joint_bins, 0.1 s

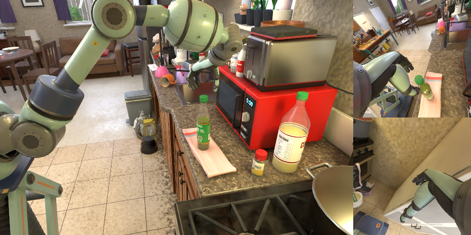R joints 135 20 -75 121 -75 101 -76, 314 3 361, 0 0 -100, 100 0 0, 96, tips 15 -12 123, 21 106 124, 4 106 125, -13 107 122. L joints 9 144 -98 73 138 -89 136, -140 728 293, -17 12 -98, 76 65 -5, 57, tips 14 -11 124, 21 -83 125, 4 -83 125, -13 -83 122. Torso joints 411. Camera 588 499 585, -87 14 -48, 18 98 -3

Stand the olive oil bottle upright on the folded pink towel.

128 128 128 128 128 128 128 255 128 128 128 128 128 128 128 128 128 128 128 128 116 128 138 129 128 122 134 159 129 126 128 128 129 128 128 129 128 128 130 128 128
